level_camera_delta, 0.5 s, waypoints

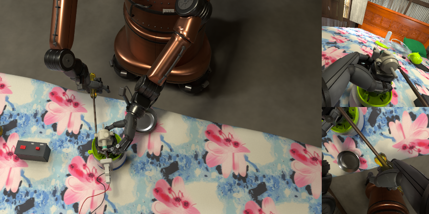R -170 1124 644, 90 41 12, -40 91 -6, 0, tips 26 44 97, 17 33 55, 5 33 55, -8 28 50. L -163 1135 452, -87 34 -36, -38 0 93, 56, tips 13 -4 105, 18 -72 105, 4 -72 106, -11 -76 102. Camera 1273, 1 89 45, 100 -1 0

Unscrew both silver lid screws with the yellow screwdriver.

R490514498497499538500t500501500i500503494m500502494r500504498 L499500502500501500485t500467495i500520497m500511498r500505500
